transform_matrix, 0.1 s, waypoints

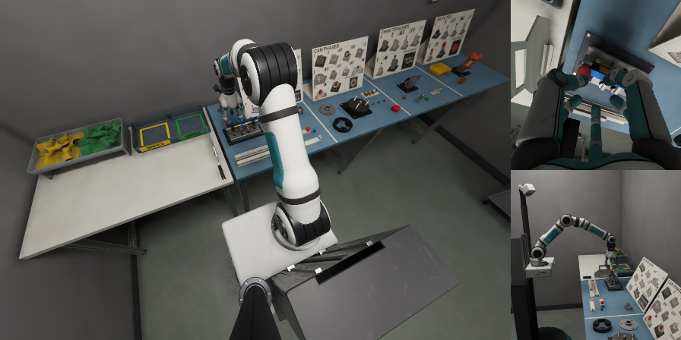R 676 0 153, 0 -1 -100, -50 -87 1, 49, tips 0 -32 147, 31 -11 146, 20 26 146, -19 26 147, -31 -10 147. Base. Camera 5 161 783, 46 -20 -87, -39 -92 0
matrix: 0.868 -0.496 0.002 0.676 -0.496 -0.868 -0.007 0.000 0.006 0.005 -1.000 0.153; gripper: 0.049; thumb: 0.000 -0.032 0.147; index: 0.031 -0.011 0.146; middle: 0.020 0.026 0.146; ring: -0.019 0.026 0.147; little: -0.031 -0.010 0.147
base: 0.000 0.000 0.000

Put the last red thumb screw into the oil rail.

matrix: 0.994 -0.109 0.005 0.652 -0.109 -0.994 -0.008 -0.073 0.006 0.007 -1.000 0.153; gripper: 0.031; thumb: 0.000 -0.023 0.144; index: 0.020 -0.006 0.144; middle: 0.013 0.018 0.143; ring: -0.012 0.015 0.143; little: -0.019 -0.006 0.143
